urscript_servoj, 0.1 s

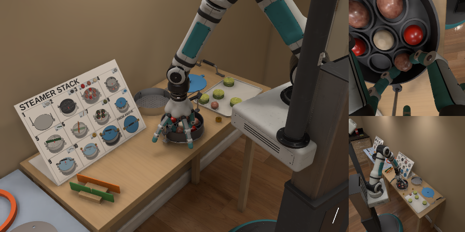R joints -42 29 125 0 25 -88, 369 279 929, 0 0 -100, -65 76 0, 158, tips 0 -119 127, 20 -7 148, 67 93 131, -67 93 131, -20 -6 147. Torso joints 774. Base. Camera -522 874 1763, 68 -44 -58, -55 -83 -2
servoj([-0.7347, 0.5089, 2.1895, -0.0081, 0.4432, -1.5377])
rq_move(0)
set_thumb([0.000, -0.119, 0.127])
set_index([0.020, -0.007, 0.148])
set_middle([0.067, 0.093, 0.131])
set_ring([-0.067, 0.093, 0.131])
set_little([-0.020, -0.006, 0.147])
set_torso([0.774])
set_base([0.000, 0.000, 0.0000])

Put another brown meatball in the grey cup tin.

servoj([-0.7339, 0.5185, 2.1892, -0.0081, 0.4326, -1.5387])
set_index([0.010, -0.006, 0.143])
set_middle([0.069, 0.094, 0.129])
set_ring([-0.069, 0.094, 0.130])
set_little([-0.010, -0.004, 0.142])
set_base([0.000, 0.000, 0.0001])
